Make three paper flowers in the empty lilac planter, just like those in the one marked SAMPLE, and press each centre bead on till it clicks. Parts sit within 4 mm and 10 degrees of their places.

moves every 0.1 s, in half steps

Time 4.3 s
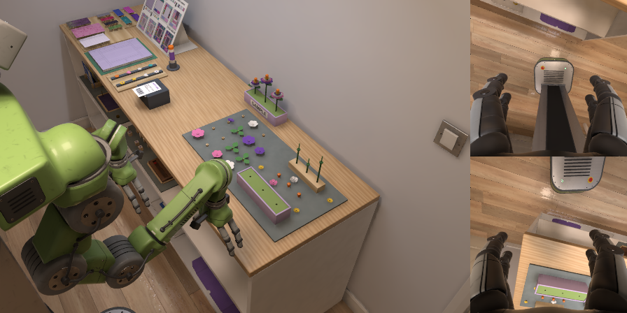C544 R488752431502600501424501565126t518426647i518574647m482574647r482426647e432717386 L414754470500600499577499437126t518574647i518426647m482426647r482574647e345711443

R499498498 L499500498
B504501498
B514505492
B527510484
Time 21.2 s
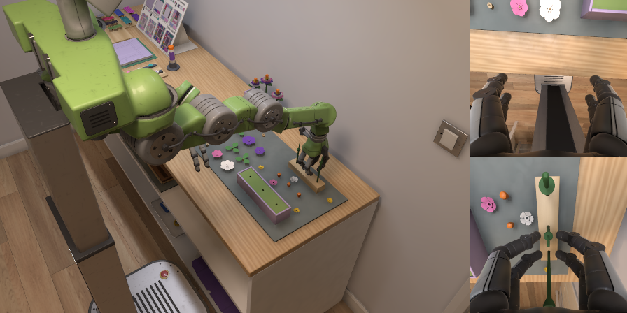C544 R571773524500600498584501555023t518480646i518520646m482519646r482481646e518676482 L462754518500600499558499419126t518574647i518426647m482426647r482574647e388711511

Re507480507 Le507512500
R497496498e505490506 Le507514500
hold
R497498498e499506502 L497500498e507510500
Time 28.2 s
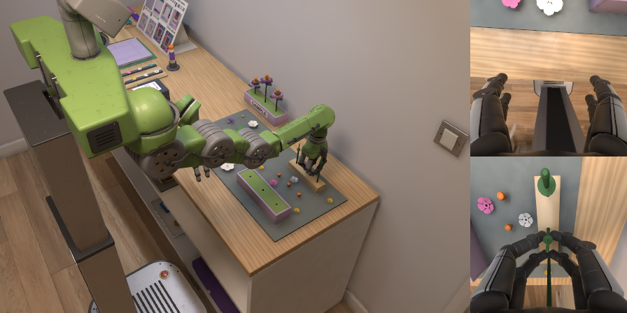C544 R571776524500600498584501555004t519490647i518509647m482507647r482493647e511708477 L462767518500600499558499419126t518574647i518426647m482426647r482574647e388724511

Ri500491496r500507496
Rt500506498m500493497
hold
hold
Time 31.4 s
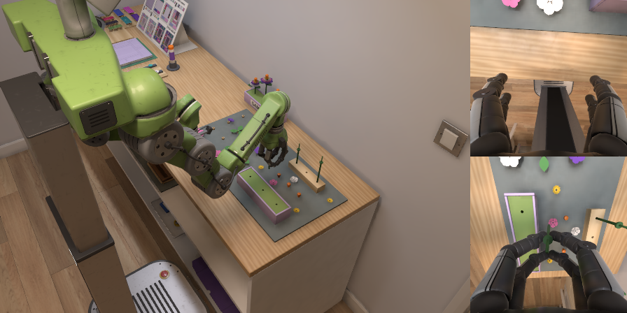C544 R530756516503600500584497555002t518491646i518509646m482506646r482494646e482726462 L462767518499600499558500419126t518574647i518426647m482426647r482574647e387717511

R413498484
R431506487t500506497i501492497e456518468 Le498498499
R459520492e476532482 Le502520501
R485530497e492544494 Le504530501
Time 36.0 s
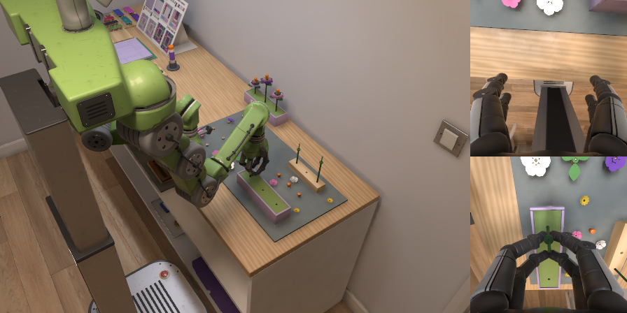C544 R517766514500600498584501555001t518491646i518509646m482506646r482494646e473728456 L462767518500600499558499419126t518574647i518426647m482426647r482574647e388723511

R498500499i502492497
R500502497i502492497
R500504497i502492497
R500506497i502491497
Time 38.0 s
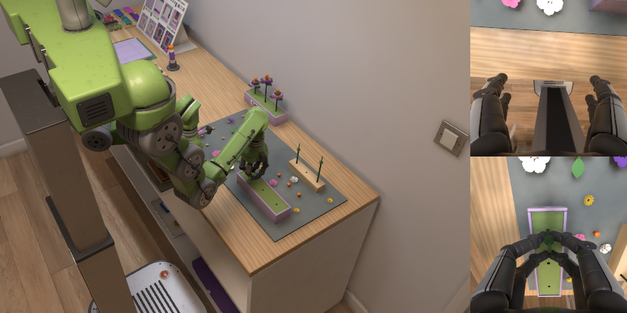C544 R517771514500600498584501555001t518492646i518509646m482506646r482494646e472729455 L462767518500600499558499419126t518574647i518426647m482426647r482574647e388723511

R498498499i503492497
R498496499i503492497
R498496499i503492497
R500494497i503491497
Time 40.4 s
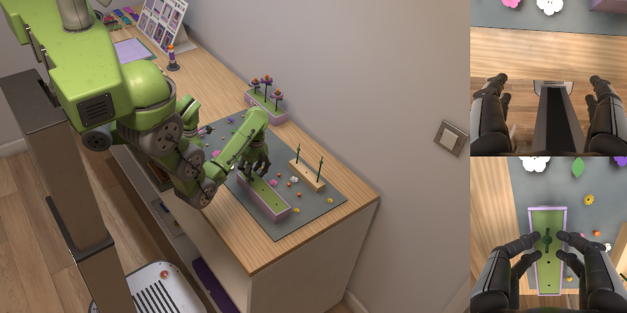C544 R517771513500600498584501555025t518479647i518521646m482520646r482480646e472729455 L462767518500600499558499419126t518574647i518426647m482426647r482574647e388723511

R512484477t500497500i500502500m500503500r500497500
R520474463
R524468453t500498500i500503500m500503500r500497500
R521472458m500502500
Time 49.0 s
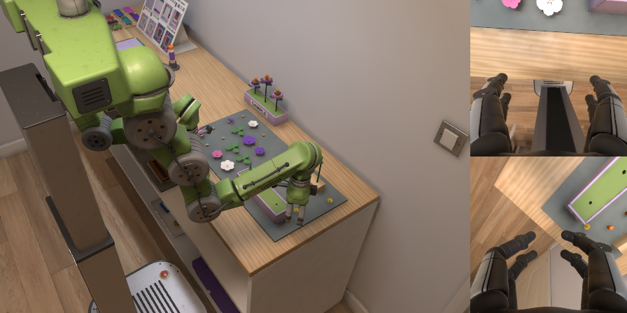C544 R547757456502600498520501598040t518472647i518528646m482528647r482472646e478722438 L462766518500600499558500419126t518574647i518426647m482426647r482574647e388723511

R490484493e491476496
R489480495e488464496
R488476493e484452495
R486472492e480438493
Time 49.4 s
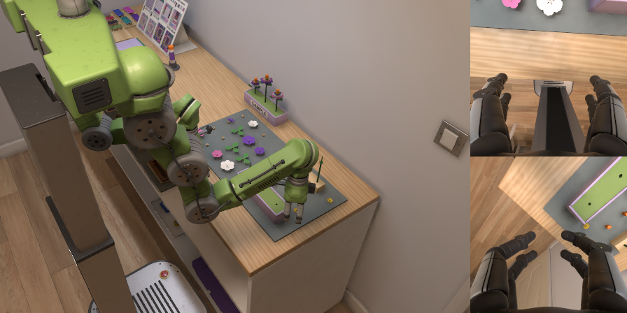C544 R546754455505600499520500598040t518472647i518528646m482528647r482472646e477722438 L462766518500600499558500419126t518574647i518426647m482426647r482574647e388723511

R483466493e480422493
R483460493e482404494
R480450493e480388493
R475436490e480392493
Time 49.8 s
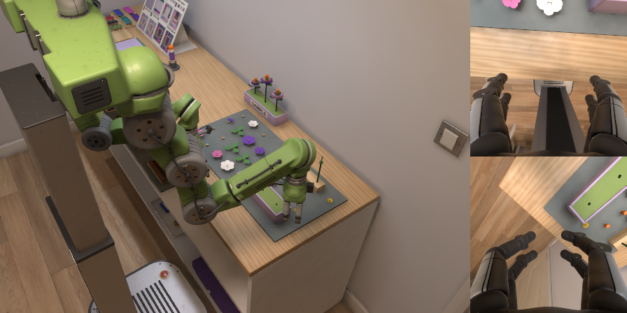C544 R545753454506600499520499598040t518472647i518528646m482528647r482472646e475723437 L462766518500600499558499419126t518574647i518426647m482426647r482574647e388723511

R469422488e480394493
R466410485e478386494
R462398485e474376491
R459390482e471366492
R457384481e470360490
R457380481e468358489
Re468356489
Re468356489
Re468356489
Re468356489
Re468356489
Re468356489
Re468356489
Re468356489
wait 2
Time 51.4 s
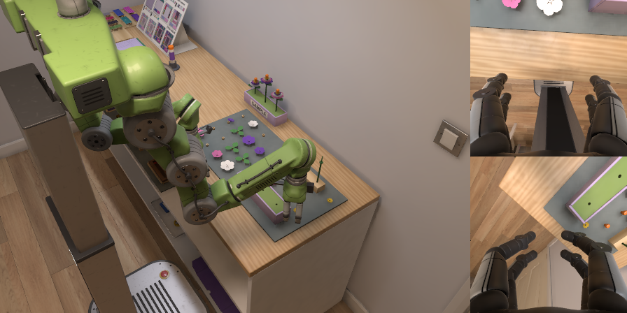C544 R545753454506600499520499598040t518472647i518528646m482528647r482472646e475723437 L462766518500600499558500419126t518574647i518426647m482426647r482574647e388723511

R462378485e474354491 L506498505500484500500t500497500i500504500m500504500r500497500
R468378486e480354493 L516494509500468500500t500496501i500506502m500506502r500494502
R477382491e488358496 L528492516500462500500t500486504i500520505m500520505r500480505
R488386496e500362500 L537492520500460500500t500497500i500503500m500503500r500497500
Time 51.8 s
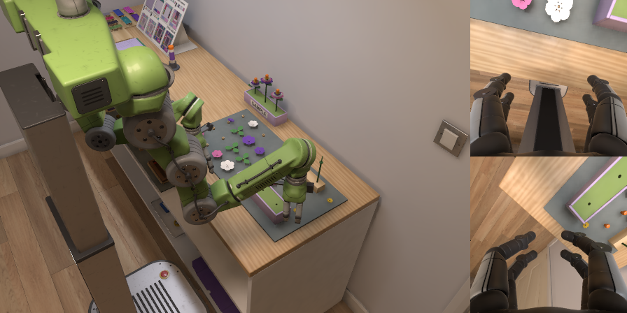C544 R545753454506600499520499598040t518472647i518528646m482528647r482472646e475723437 L465766520500600499571500430118t518568648i518434649m482434649r482566649e392723511

R499392502e512368504 L546490521500460500500t500495499i500504498m500504498r500496498
R512398507e527374507 L550488524501460498500t500500499i500498499m500498499r500502499
R525404513e539380511 L551486525501462498500t500489502i500517502m500517502r500483502
R539410518e551378515 L550488526500462500500t500500499i500500499m500500499r500500499
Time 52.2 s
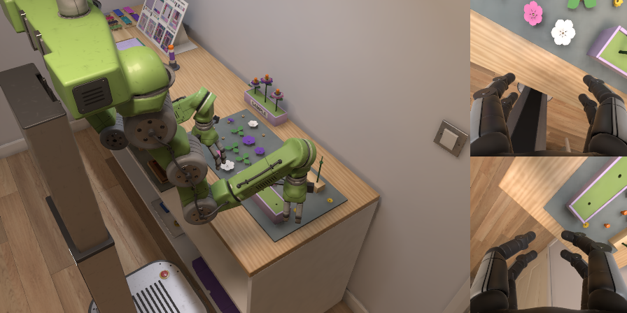C544 R545753454506600499520499598040t518472647i518528646m482528647r482472646e475723437 L476764524500600499588500453105t518562649i518441649m482441649r482560649e403723513

R550414524e560374519 L552488528500462500500t500496498i500503498m500503498r500497498
R563420529e569370521 L553490526501460498500t500494498i500503497m500503497r500497497
R576426535e578364525 L556488526501460498500t500490499i500507498m500507498r500493498
R580438536e580358526 L553488526501462498500t500490499i500510499m500510499r500490499
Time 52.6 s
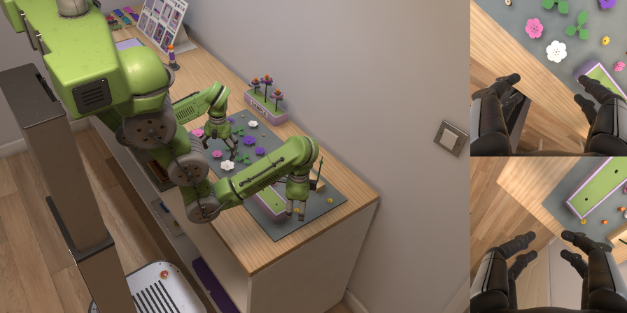C544 R548751455508600500520499598040t518472647i518528646m482528647r482472646e478722438 L487762530500600499598500479090t518553647i518448647m482448647r482552647e416721516

R582452537e578352525 L552488528501462498500t500491500i500505500m500505500r500495500
R585458540e578342525 L550488526501460498500i500507500m500507500r500493500
R551482525e537352514 L553488526500460500500t500495500i500505500m500505500r500495500
R516506509e497376500 L550488526500462500500t500494500i500507500m500507500r500493500
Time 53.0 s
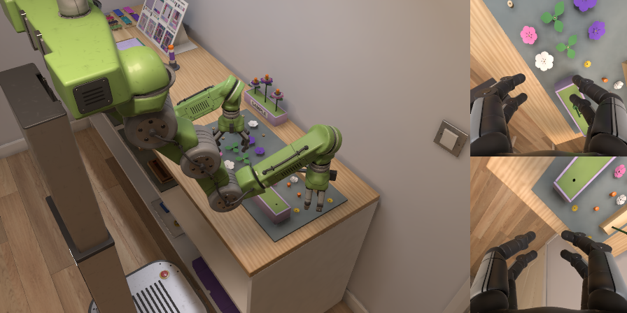C544 R562747461503600499520501598040t518472647i518528646m482528647r482472646e493715443 L499760535500600499600500507072t518544647i518456646m482456646r482544646e427718519

R519502509e497382500 L548486525500462497500t500493500i500506500m500506500r500490500
R520506510e496388499 L548486525500460497500t500490500i500507500m500507500r500493500
R522510511e494394501 L547486524501460498500t500490500i500511500m500511500r500490500
R521510512e493398500 L542488521501462498500t500494499i500511499m500511499r500490499
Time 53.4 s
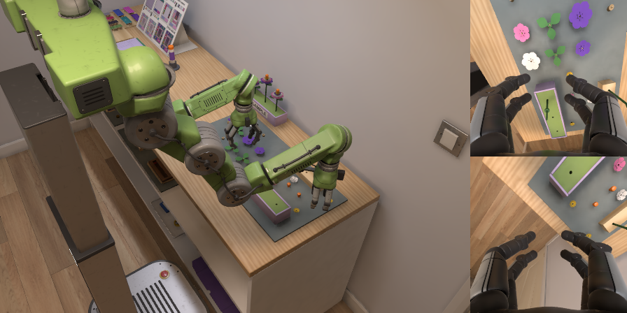C544 R567749464500600498520502598040t518472647i518528646m482528647r482472646e499711444 L509757541500600499594500535053t518533647i518464646m482464646r482535646e437714523

R516508509e490404497 L533492516501462498500t500486497i500523495m500523495r500476495
R509504504e486408495 L521494512501464498500t500497500i500502500m500502500r500498500
R502500501e482412494 L509494509501476498500t500497501i500501501m500501501r500500501
Re480414493 Lt500495499i500508499m500507499r500493499
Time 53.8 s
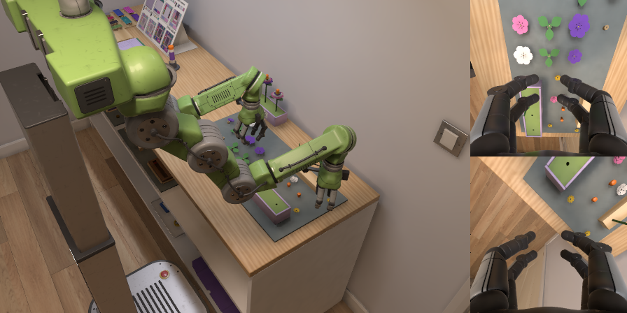C544 R571750465500600498520502598040t518472647i518528646m482528647r482472646e501710445 L515757543500600500583500556035t518526646i518475646m482475646r482524646e442711524

Re479414495 Lt500500501i500500501m500500501r500501501
Re479414495 Lt500496499i500506499m500506499r500493499
Re479414495 Lt500503502i500494502m500495502r500505502
Re479414495 Lt500502501r500504501
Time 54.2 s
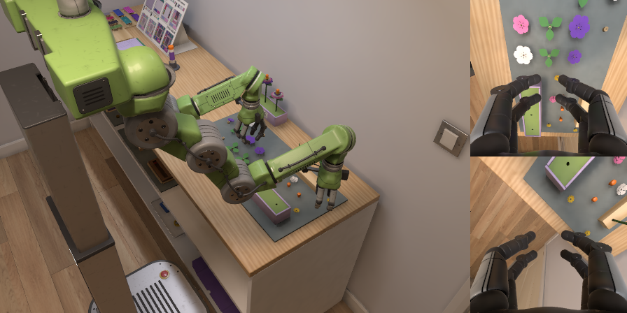C544 R570750465501600498520502598040t518472647i518528646m482528647r482472646e501710445 L515756543501600500583499556027t518522646i518480646m482480645r482520646e442711524

Re479414495
Re479414495
Re479414495 L496498499
Re479414495
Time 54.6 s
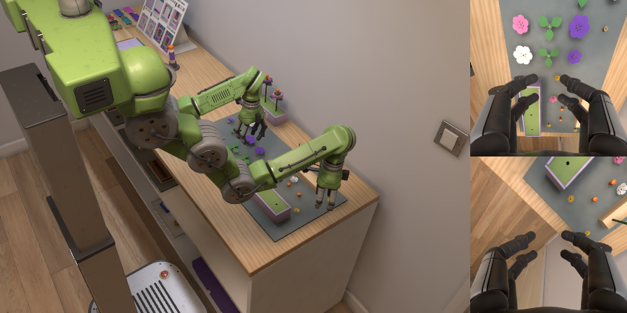C544 R571750465501600498520502598040t518472647i518528646m482528647r482472646e501710445 L515756543501600500583499556034t518525647i518475647m482476647r482524647e442711524

Re479414495 L493500500
Re479414495 L493502500
Re479414495
Re479414495
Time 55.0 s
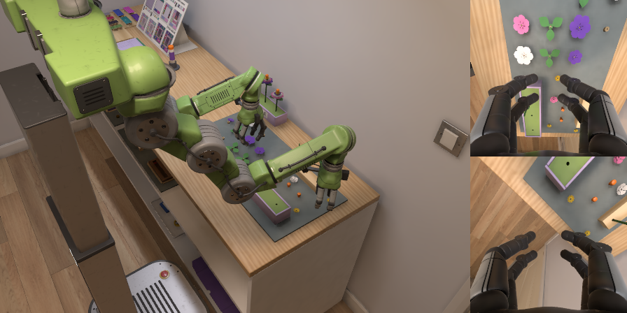C544 R571750465501600498520502598040t518472647i518528646m482528647r482472646e501710445 L515757543501600500583499556034t518525647i518475647m482476647r482525647e442711524

Re479414495
Re479414495
Re479414495
Re479414495
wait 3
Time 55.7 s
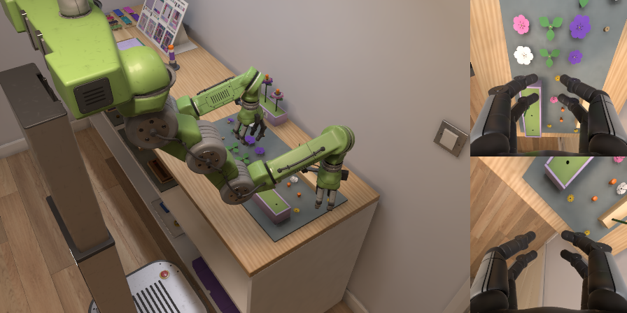C544 R570750465502600498520501598040t518472647i518528646m482528647r482472646e500710445 L515757543501600500583499556034t518525647i518475647m482476647r482525647e442711524

hold
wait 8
R497500500
R497508500e503508500 L497508500e503508502
R496522499e503524500 L497524500e503524502
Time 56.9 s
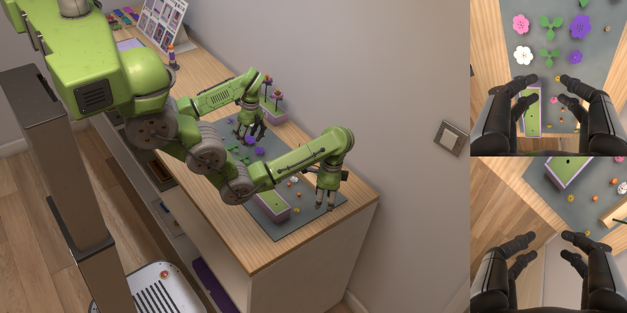C544 R570752465502600498520501598040t518472647i518528646m482528647r482472646e500711445 L514758543501600500583499556034t518525647i518475647m482476647r482525647e442712524

R496540499e502540501 L497542500e503538502
R497552500e502546501 L497552500e502544501
R497554500e502546501 L497554500e502546501
R497546500e502544501 L497548500e502546501
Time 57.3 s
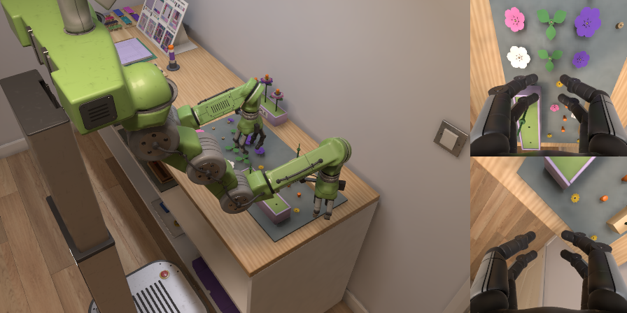C544 R570763465502600498520501598040t518472647i518528646m482528647r482472646e500720445 L515769543501600500583499556034t518525647i518475647m482476647r482525647e441721524

R497542500e503544500 L497544500e503544502
R497540500e504544501 L497542500e503544502
R496538499e504544501 L496538499e503544502
R497526500e506538502 L496526499e505538504
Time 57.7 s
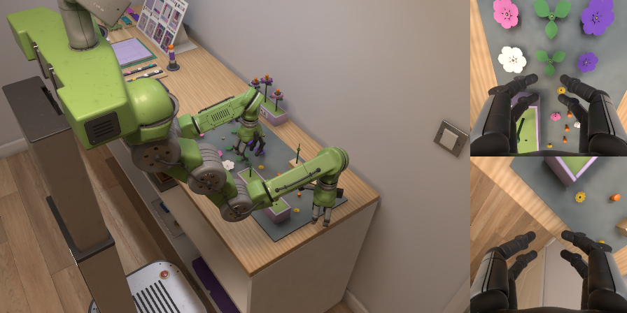C544 R570771465502600498520501598040t518472647i518528646m482528647r482472646e500730445 L515777543501600500583499556034t518525647i518475647m482476647r482525647e441730524

L497512500
hold
hold
hold
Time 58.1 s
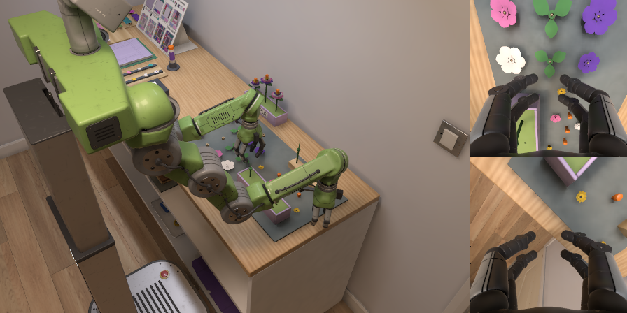C544 R570772465502600498520501598040t518472647i518528646m482528647r482472646e500732445 L515778543501600500583499556034t518525647i518475647m482476647r482525647e442733524

hold
hold
L497498500
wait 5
Re502500501 Le502488501
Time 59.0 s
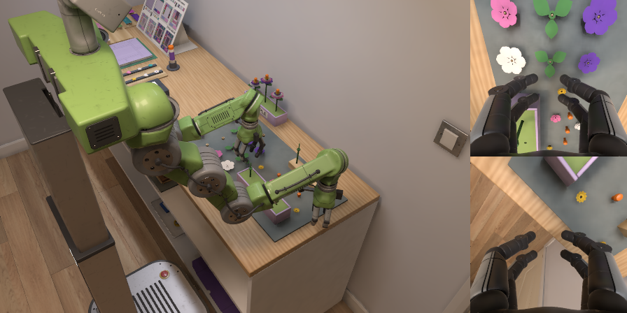C544 R570772465502600498520501598040t518472647i518528646m482528647r482472646e500732445 L515778543501600500583499556034t518525647i518475647m482476647r482525647e442733524

hold
Re502502501 Le499478502
Re502504501 Le497474500
Le497474500
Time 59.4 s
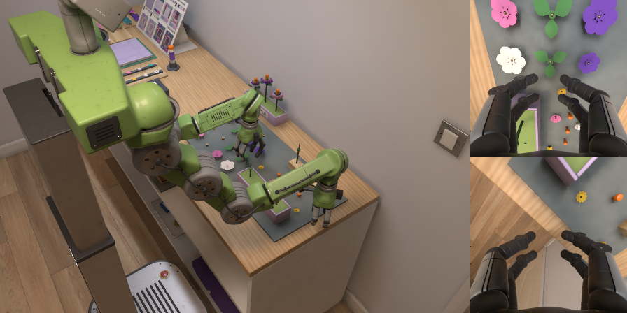C544 R570772465502600498520501598040t518472647i518528646m482528647r482472646e500733445 L514778543501600500583500556034t518525647i518475647m482476647r482525647e441729524

Re502496501 Le499474502
Re502498501 Le499470502
Re502504501 Le499474502
hold
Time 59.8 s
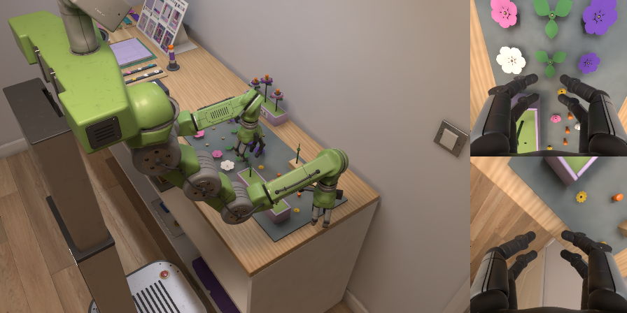C544 R570772465502600498520501598040t518472647i518528646m482528647r482472646e500733445 L515778543501600500583499556034t518525647i518475647m482476647r482525647e440724524

hold
hold
L497506500t500499500i500501500m500501500r500499500
L498516499
